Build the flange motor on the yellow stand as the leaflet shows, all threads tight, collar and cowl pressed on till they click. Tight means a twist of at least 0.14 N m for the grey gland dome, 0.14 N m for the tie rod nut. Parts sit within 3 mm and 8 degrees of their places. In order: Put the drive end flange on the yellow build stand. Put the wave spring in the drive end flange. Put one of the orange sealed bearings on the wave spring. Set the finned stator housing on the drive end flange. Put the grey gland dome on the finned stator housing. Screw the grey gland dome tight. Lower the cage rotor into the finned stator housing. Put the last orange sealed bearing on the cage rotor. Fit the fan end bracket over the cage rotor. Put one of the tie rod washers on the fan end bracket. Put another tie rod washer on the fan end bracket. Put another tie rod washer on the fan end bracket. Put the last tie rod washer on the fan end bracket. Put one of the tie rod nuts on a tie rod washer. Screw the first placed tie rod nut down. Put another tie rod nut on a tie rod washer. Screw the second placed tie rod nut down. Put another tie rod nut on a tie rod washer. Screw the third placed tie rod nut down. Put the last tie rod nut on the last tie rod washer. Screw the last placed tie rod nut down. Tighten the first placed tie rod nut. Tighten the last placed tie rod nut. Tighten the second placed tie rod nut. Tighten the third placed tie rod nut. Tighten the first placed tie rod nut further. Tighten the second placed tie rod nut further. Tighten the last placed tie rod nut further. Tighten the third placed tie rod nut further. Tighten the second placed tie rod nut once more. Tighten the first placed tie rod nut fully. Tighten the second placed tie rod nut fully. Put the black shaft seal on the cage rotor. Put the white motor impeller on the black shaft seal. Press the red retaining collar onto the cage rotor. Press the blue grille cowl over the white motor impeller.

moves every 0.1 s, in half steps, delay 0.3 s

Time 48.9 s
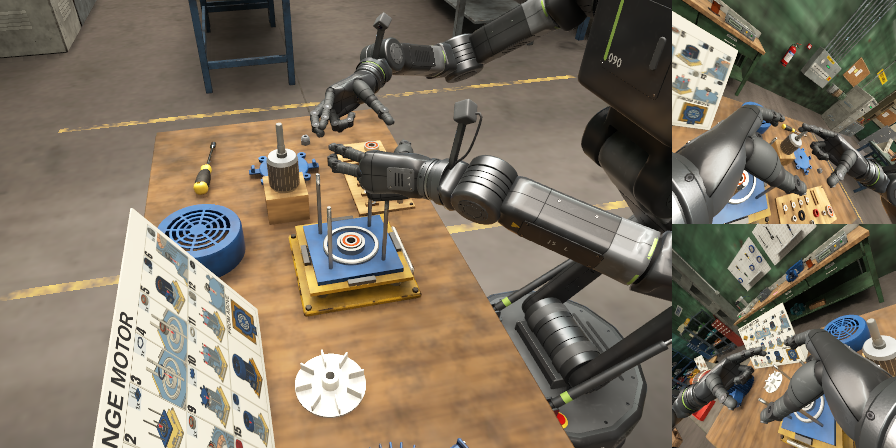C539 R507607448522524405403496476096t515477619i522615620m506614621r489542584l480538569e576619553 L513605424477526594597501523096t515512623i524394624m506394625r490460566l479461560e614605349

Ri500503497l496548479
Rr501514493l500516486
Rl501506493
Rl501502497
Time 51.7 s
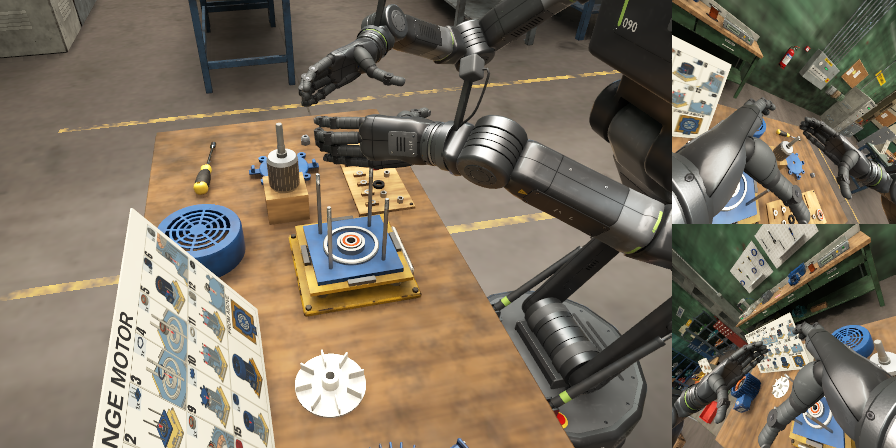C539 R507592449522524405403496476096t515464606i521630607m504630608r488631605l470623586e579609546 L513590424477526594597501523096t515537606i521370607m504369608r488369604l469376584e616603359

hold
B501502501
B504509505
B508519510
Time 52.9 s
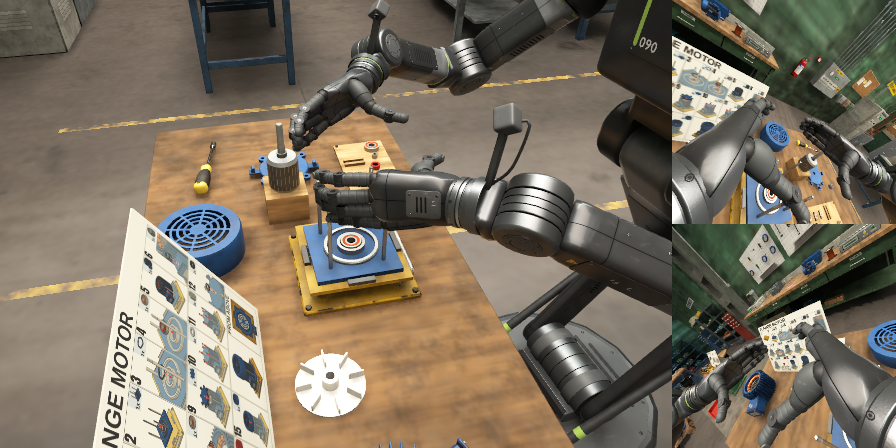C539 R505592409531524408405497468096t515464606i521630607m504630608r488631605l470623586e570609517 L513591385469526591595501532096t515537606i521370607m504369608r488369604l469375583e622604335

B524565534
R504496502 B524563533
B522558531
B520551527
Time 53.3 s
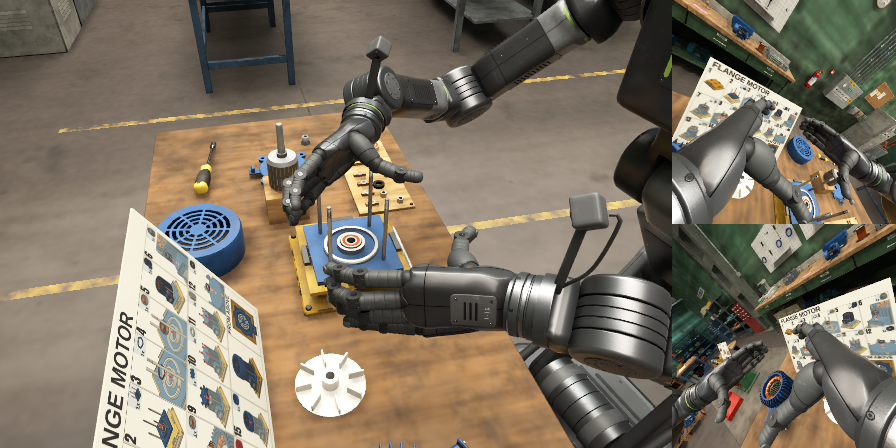C539 R507592367540524411409497459096t515464606i521630607m504630608r488631605l470623586e561609481 L518591344460526588591501541096t515537606i521370607m504369608r488369604l469375583e630604305

B518545523
B514536518
B510526513
B506515508
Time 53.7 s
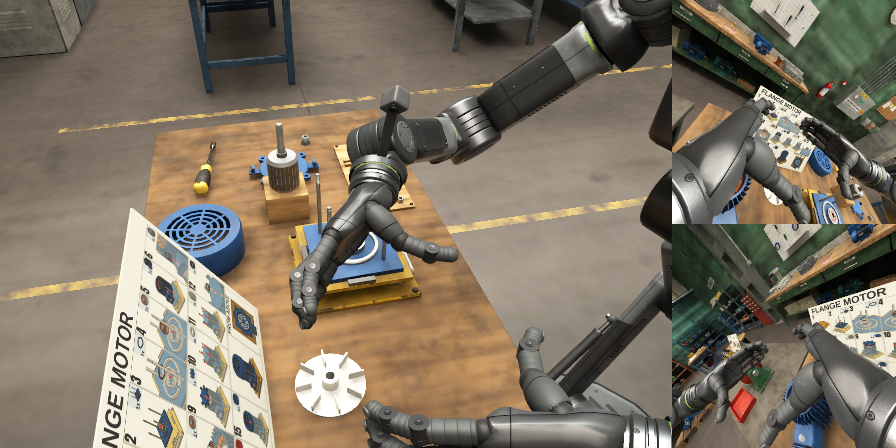C539 R513592330547524415413497451096t515464606i521630607m504630608r488631605l470623586e557609447 L525591308453526584587501549096t515537606i521370607m504369608r488369604l469375583e641604278

hold
hold
hold
hold
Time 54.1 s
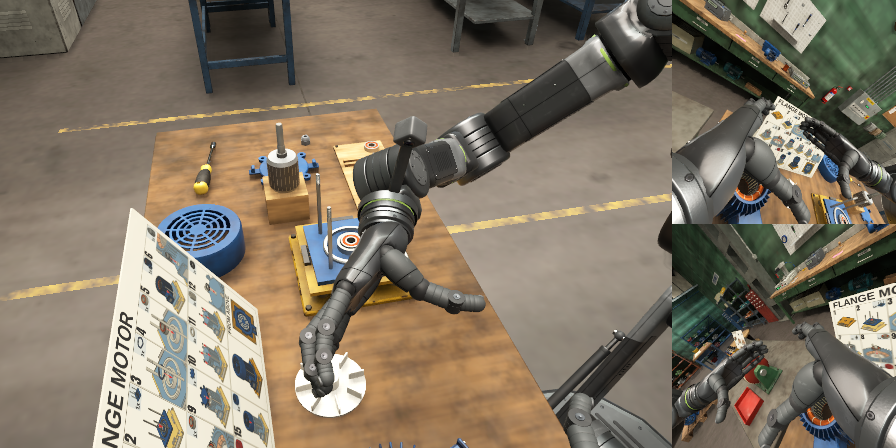C539 R516592316550524417415497448096t515464606i521630607m504630608r488631605l470623586e555609432 L529591294450526583586501552096t515537606i521370607m504369608r488369604l469375583e646604265

hold
hold
hold
hold
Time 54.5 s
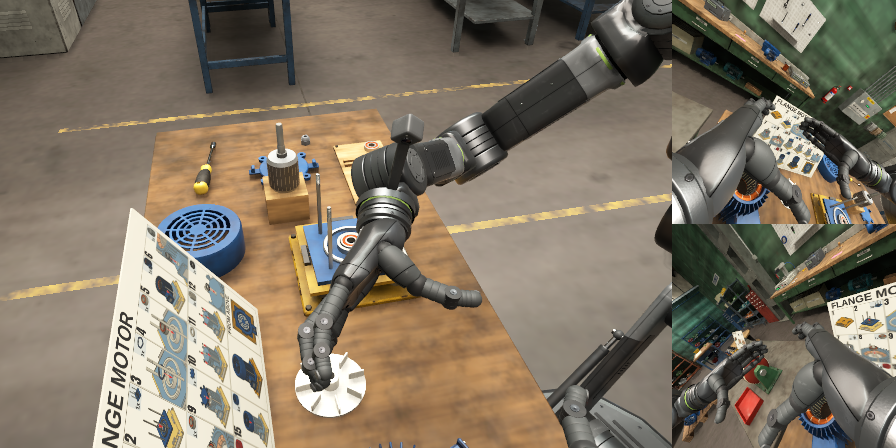C539 R515592317550524416415497448096t515464606i521630607m504630608r488631605l470623586e555609431 L528590295450526583586501552096t515537606i521370607m504369608r488369604l469375583e646604265

hold
hold
hold
Le495512512
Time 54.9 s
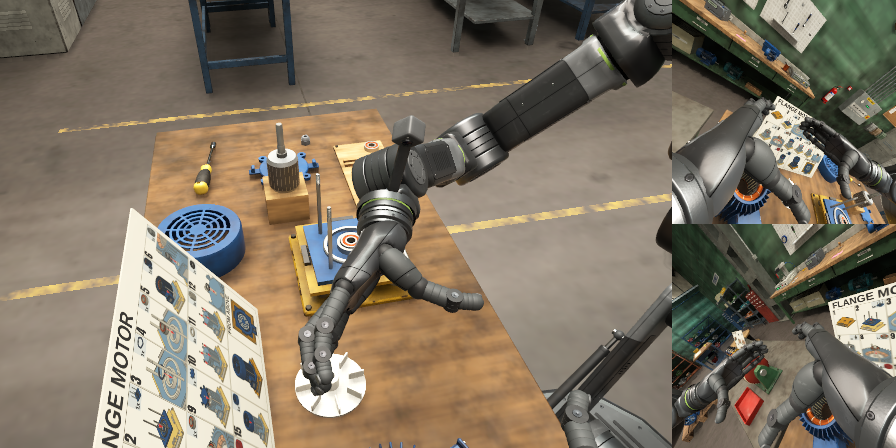C539 R515592317550524417415497448096t515464606i521630607m504630608r488631605l470623586e555609431 L529590295450526583586501552096t515537606i521370607m504369608r488369604l469375583e646604265

Le491526528
Le486536540
Le484536544
Le485530538
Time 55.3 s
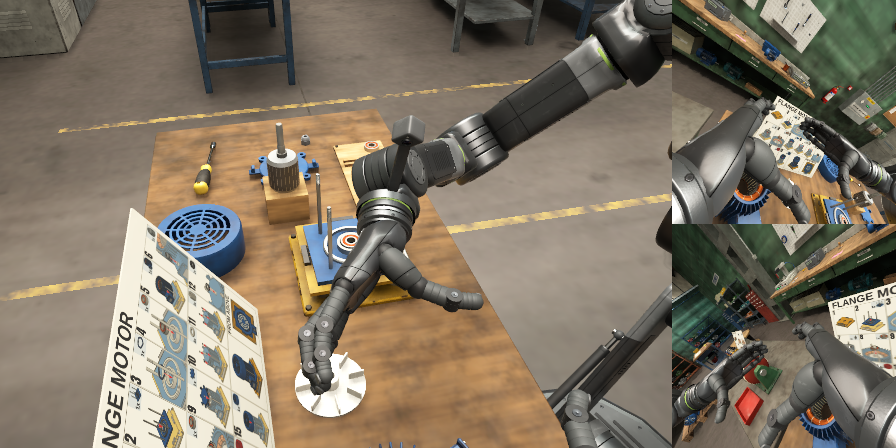C539 R515592316550524417415497448096t515464606i521630607m504630608r488631605l470623586e555609431 L529591295450526583586501552096t515537606i521370607m504369608r488369604l469375583e646606268

hold
hold
hold
R497520499 L499520503
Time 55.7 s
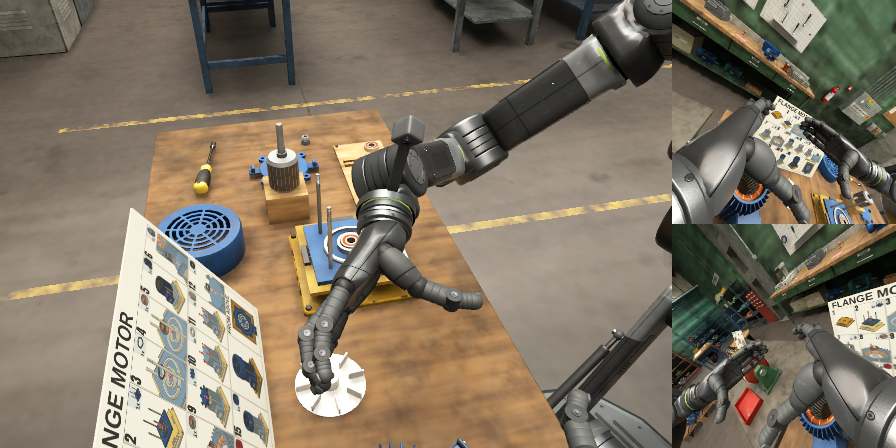C539 R515592317550524417415497448096t515464606i521630607m504630608r488631605l470623586e555609431 L528590295450526583586501552096t515537606i521370607m504369608r488369604l469375583e643612275

R495546499500498500500 L497546502500498500500
R491576496500496500500 L492576502500496500500
R488594495500496500500 L488596500500496500500
R484608493500496500500 L487610498500496500500
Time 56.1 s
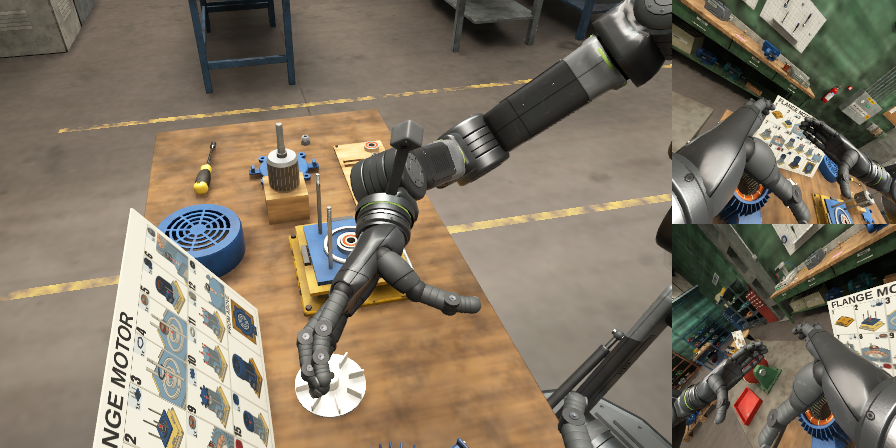C539 R514596316550524417415497448096t515464606i521630607m504630608r488631605l470623586e556610431 L528595295450526582585501552096t515537606i521370607m504369608r488369604l469375583e644613276

R483610491500496500500 L488610495500494500500
R484608488500496500500 L486608496500494500500
R488604491 L486602499
R493584495500498500500 L488582500500496500500
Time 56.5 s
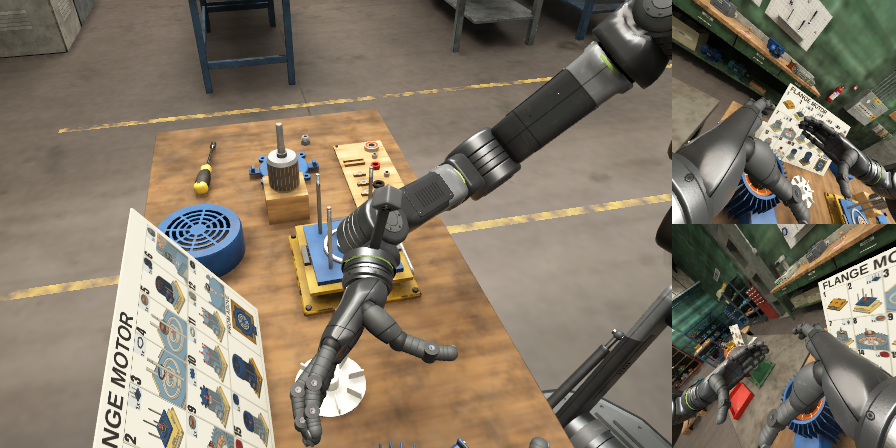C539 R512614315553523418416497445096t515464606i521630607m504630608r488631605l470623586e560614427 L526613295448526581584501554096t515537606i521370607m504369608r488369604l469375583e645617281

R495560499 L495560499
R497528502 L499530498
hold
hold
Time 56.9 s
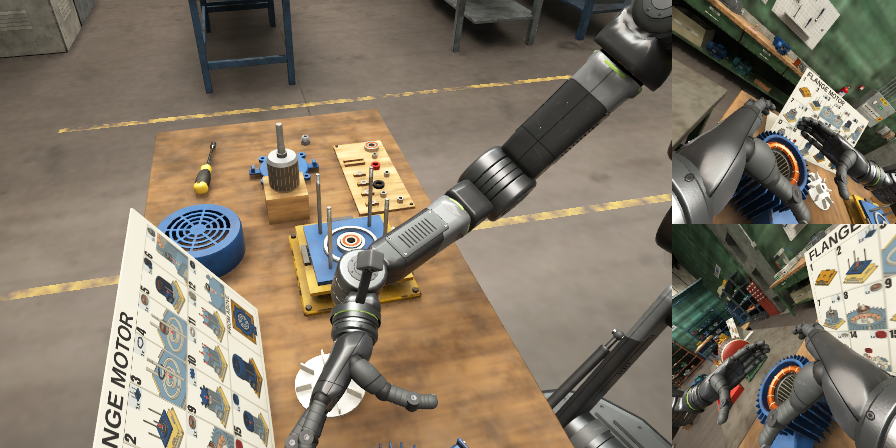C539 R509634313555523419418497443096t515464606i521630607m504630608r488631605l470623586e564618418 L523633294445525580583501556096t515537606i521370607m504369608r488369604l469375583e643622289

R502498499
hold
hold
hold
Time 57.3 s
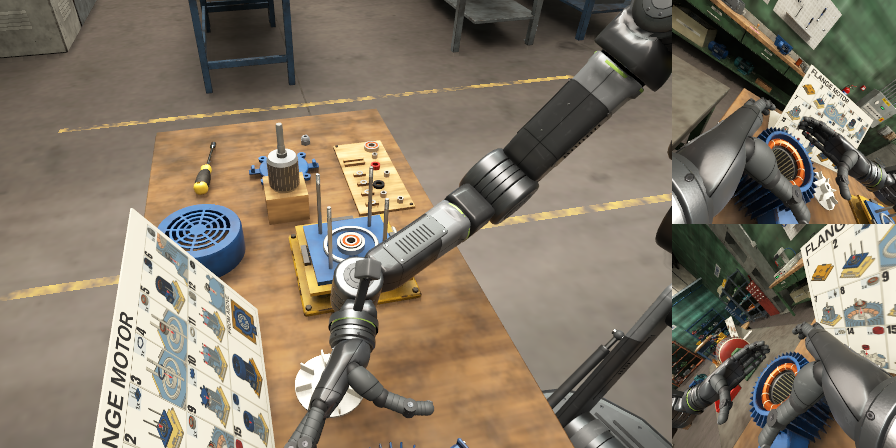C539 R509636314554523419418497443096t515464606i521630607m504630608r488631605l470623586e565618416 L523635294445526580582501557096t515537606i521370607m504369608r488369604l469375583e642622291

hold
L502496499
hold
hold
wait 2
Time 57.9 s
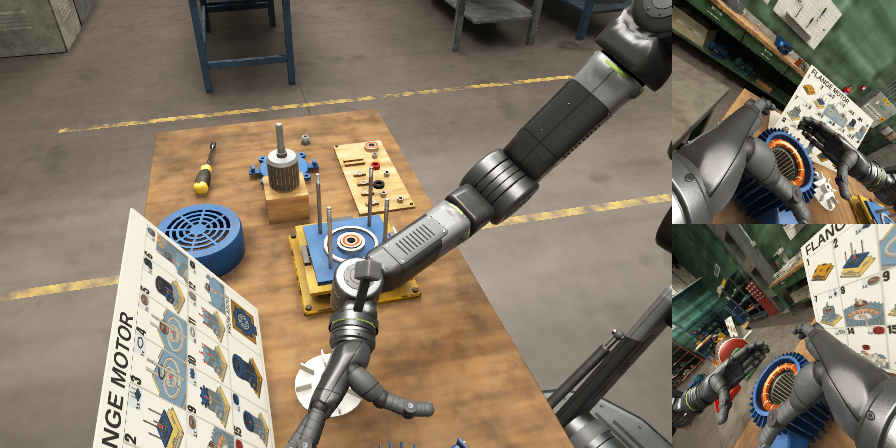C539 R509636313554523419418497443096t515464606i521630607m504630608r488631605l470623586e565618416 L522635294445526579582501557096t515537606i521370607m504369608r488369604l469375583e642622291

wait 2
R500516500 L499514503
R500534500 L499532505
R499548498 L500548507
R499548498 L500552504
R503544498 L500548504
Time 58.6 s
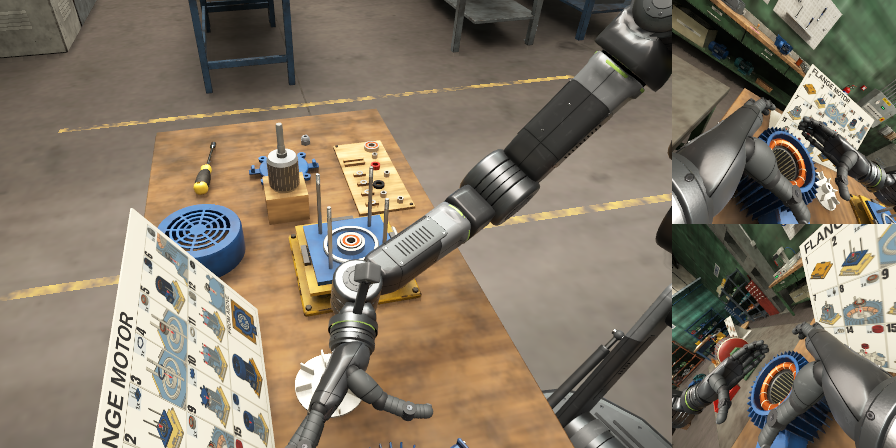C539 R509640313554523419418497443096t515464606i521630607m504630608r488631605l470623586e565618414 L522638294445526579582501557096t515537606i521370607m504369608r488369604l469375583e641622292

R504534500 L499538503
R504518502 L501520502
L503506501
R503498501
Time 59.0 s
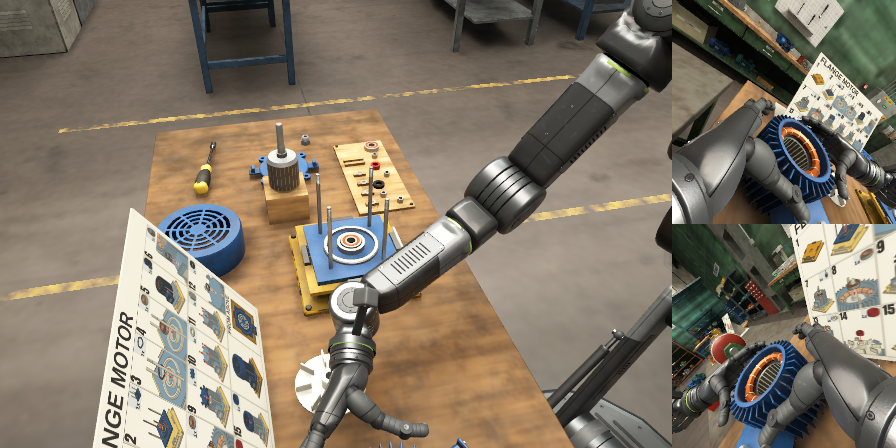C539 R509649313555523419418497443096t515464606i521630607m504630608r488631605l470623586e566617409 L522648295445526580582501557096t515537606i521370607m504369608r488369604l469375583e637623297

hold
Rt500503503i500496503m500498503r500497502l501496504 Lt500497503i500503503m500503503r500503503l501503503
Rt500508508i500490508m500492508r500492507l502495506 Lt500491507i500508507m500509507r500509507l502507508
Rt500512510i500487510m500488510r500488510l501494506 Lt500488509i500512510m500513510r500513510l502509510
Rt500510508i500492506m500489508r500489509l501495505 Lt500490507i500511508m500511508r500511508l502508508
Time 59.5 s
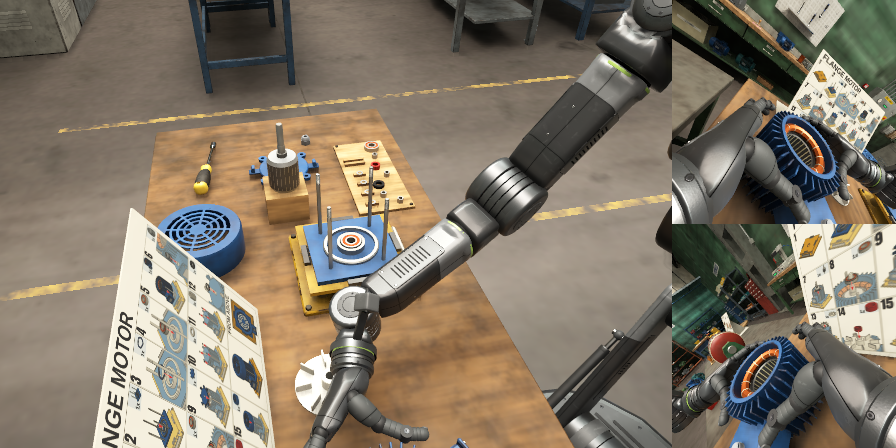C539 R509650313554523419418497443096t515464606i521630607m504630608r488631605l470623586e566617408 L522649295445526579582501557096t515537606i521370607m504369608r488369604l469375583e637623297

Rt501507505i500495504r500495504 Lt500494505i500506504m500505504r500505504l501503503
Rt501501501i500498501m500499500r500497502l500498502 Lt500498501i500503501m500500499r500504503l500504504
R502498499t501508503i499491504m500496501 L500498504t500502498
R505498497t500497497i500499500m500499500 L498498508t500501499i500505503m500502501r499505503l500505504
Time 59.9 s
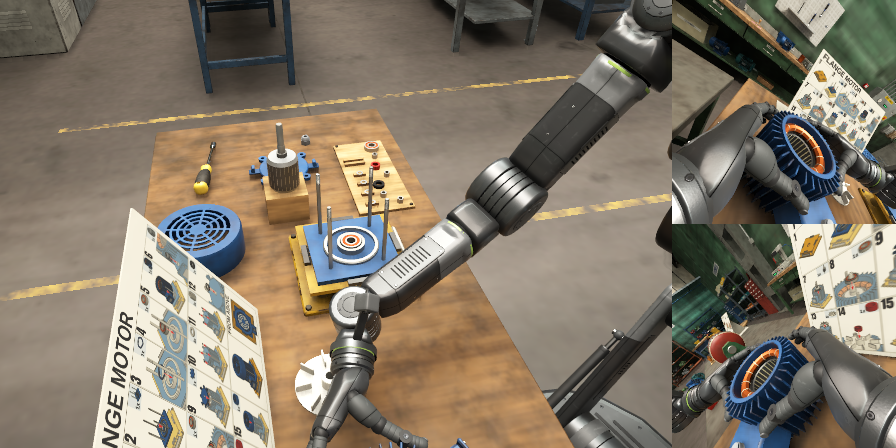C539 R509650313554523419418497443096t515475616i521618617m504618618r488618615l472615594e566617408 L522649295445526579582501557096t515527615i521381616m504382618r488382615l472385594e637623297

R506496494t500501500m500501500r500499501l500499501 L498498508t500499500i500505503
R508498491t500504501i500499501m500501500r500495503l500495503 L497498511t500497501m500503502r500503502l500503502
R510498490i500497502m500499500l500495504 L494498517t500496502i500506503m500504502r500501500l500503502
R511498487i500495503m500498501r500496503 L491496521r500502501
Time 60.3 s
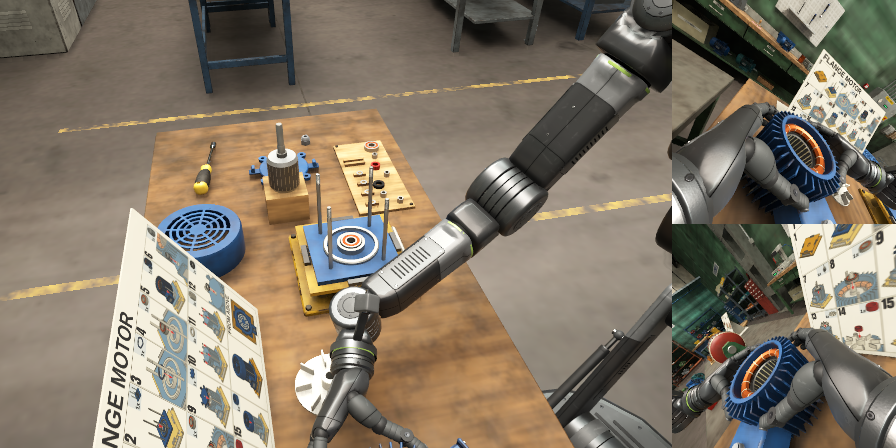C539 R509650313554523419417497444096t515477617i521615618m504615619r488617616l472614595e566617408 L522649295445526579582501557096t515527614i521381616m504382617r488385617l472388597e637623297

R512498481i500493503m500497501r500499500 L487496526i500507503
R515498478t501503501i500494502r500497501 L485498530r500502501
R517498474t501504502m500497501 L482498533
R518500471i501494503r500498501 L480498537
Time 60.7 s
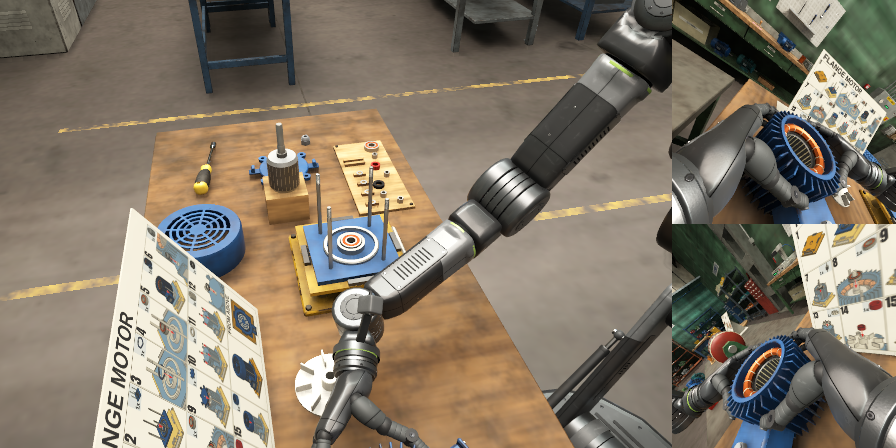C539 R510650312554524419418497444096t514478617i521618617m504617619r488614618l472609599e566617408 L521649295444526579582501557096t514525616i520381616m503382618r487385617l472392600e637623297

R520500470 L480498537
R520500470t502504501m501497501 L480498537
R520500470 L478498538
R521500469t502503501i501494503 L479498540
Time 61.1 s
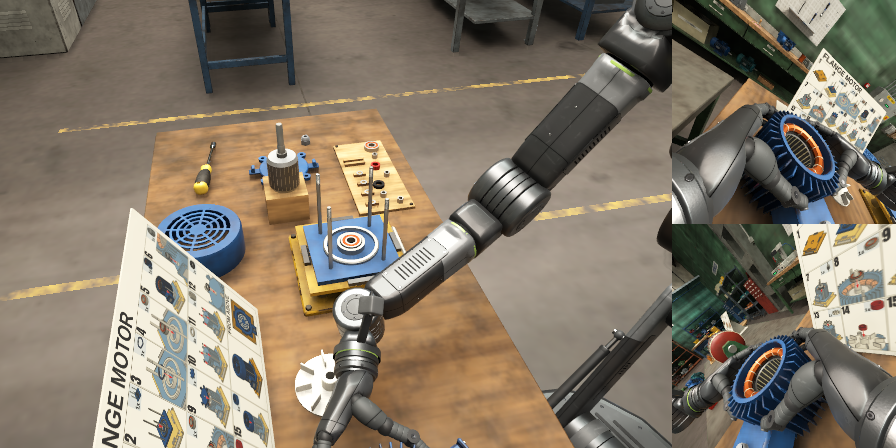C539 R510650311554524420418497443096t513476617i520619616m503618618r487615618l472609599e566617407 L521649296445527579582501557096t514526615i520380616m503381618r487384617l472392600e636623297

R520500467m501497502 L479498540
R520500467 L478498538r501504501
R520500467 L479498535t502495502r501505502
Rr501496501 L480498537t502494502i501511506r501505502
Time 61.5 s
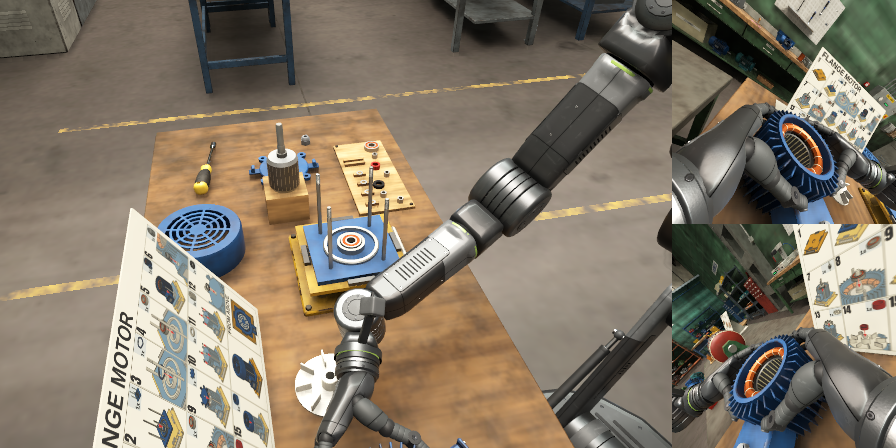C539 R510650311554524420418497443096t513477617i520620616m503619618r487616617l472609599e566617407 L521649296446527580583501556096t513526615i520379615m503380618r487383616l472392600e636622297

R523500468 L480498537t502493503i501512506m501509503r501504502
Lt502492503
Rr501497501 Lt502491504i501513506r501505502
R520500470497498499500t503506502i501491505m501494502r501497501 Lt502490505i501514507m501510504
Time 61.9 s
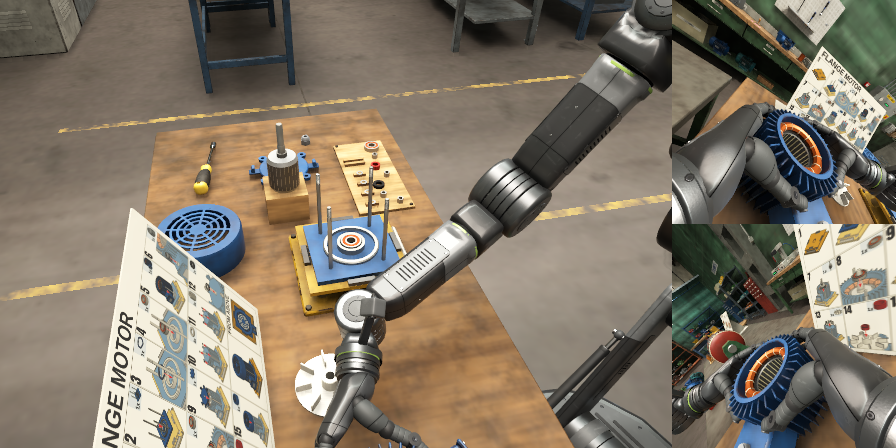C539 R510650311554524420417497444096t512476617i520621616m503620618r487617617l472609599e566617407 L520649297445527579582501557096t513527615i520377614m503378617r487381615l472392600e636623298

Ri501490505r501497501 L482496536t502489505
Lt502488506i501515507m501511504
Rt503508504i501489506m501492503
R520496475t503509504i501488506r501497501 L482496536
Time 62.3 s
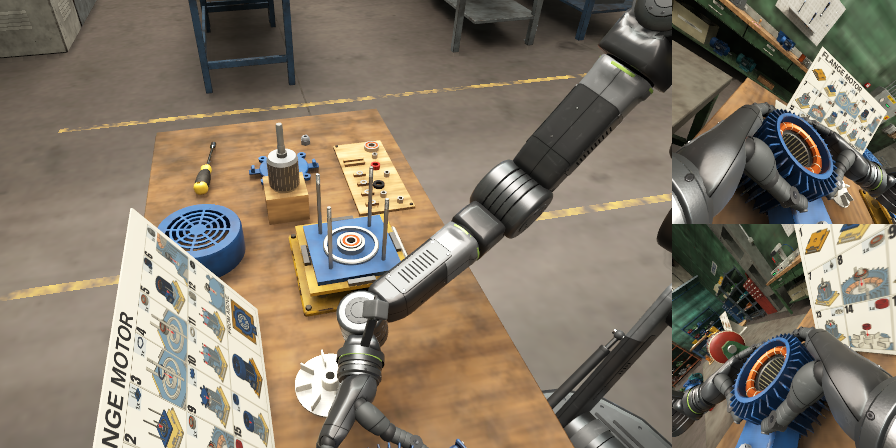C539 R511650310554524419417497444096t512475616i520623615m503622617r487619615l472609599e566617407 L520649297445527579582501557096t513527615i520377614m503378617r487381615l472392600e635623298

R521486472t503511505m501491503 L481484539
R521474472499498498500t503512505i501487506 L479472540503502501500
R521462472t504513505 L479460540503502501500
R522452471497496499500t506514506i502486506m502490503 L480450541
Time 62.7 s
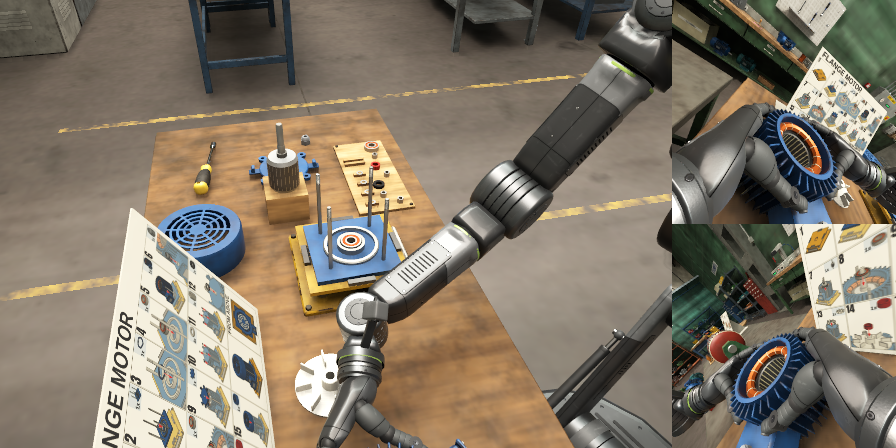C539 R511650310554524419417497444096t512474615i520623615m503623617r487619615l472609599e567618407 L520649297445527579582501557096t512527615i520378615m503378617r487381615l472392600e636623298

R525442472496496498500t509515507i503485507m502489504 L484438541502502503500
R528432472t513515507r502495502 L488430539504502502500t512488506r502506502
R530420471i503484508 L490418538t514489506
R529410470496494498500r502495502 L489408537r502506503
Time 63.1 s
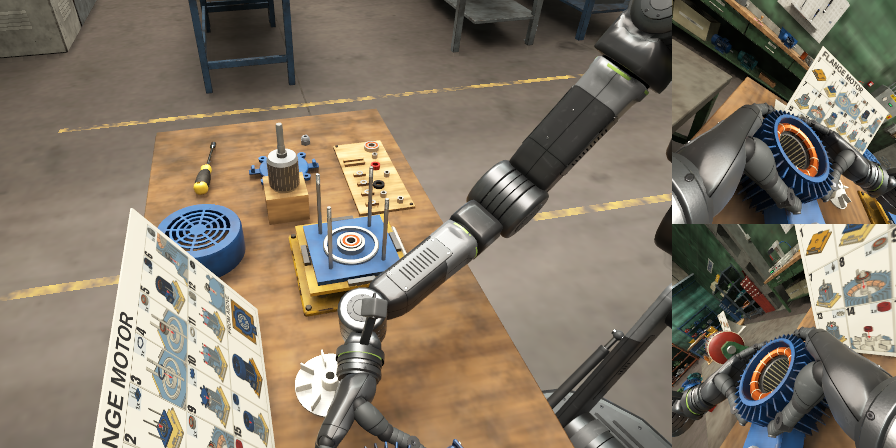C539 R510648309553525419417500445096t501475614i518624614m502624616r486622613l472609599e567619410 L519647298445528579582499558096t503526614i517377614m501377617r485379614l472392600e637623297

R527404471l501498501 L488404535504506502500r502506502
R525404472496494498500 L487404533505506501500
R525406472496494498500 L488404535
R525406472498494497500r502495502l501499501 L488404535505504501500t517495505i503513507m503511504r502504502
